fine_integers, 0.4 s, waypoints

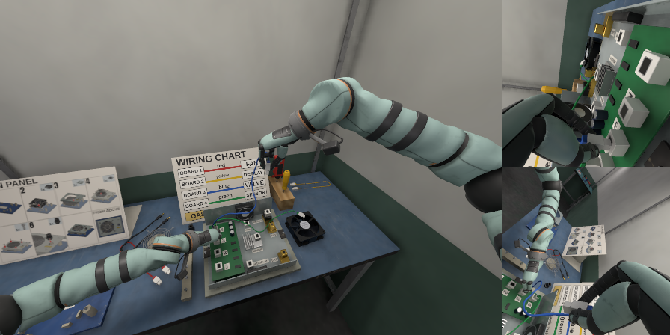R 482 -28 397, 18 9 -98, 5 99 10, 0, tips 14 30 104, 13 48 106, 5 38 52. L 487 150 74, 58 2 -81, -36 90 -23, 0, tips 8 -32 103, 14 -49 105, 6 -38 52. Base. Camera 123 3 639, 82 3 -57, 3 -100 0
48153,-2827,39715,830,29605,1461,28,1364,3016,10428,1325,4817,10583,537,3791,5244,48737,15029,7356,-5602,24599,-1469,0,786,-3180,10344,1379,-4868,10537,557,-3798,5223,0,0,0

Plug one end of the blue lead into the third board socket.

48251,-2806,39671,831,29613,1463,0,1701,5591,9216,1946,2036,9090,535,3791,5232,48736,15064,6733,-5599,24631,-1450,32,1538,-5702,9234,1823,-2269,9233,555,-3800,5214,-2,4,4
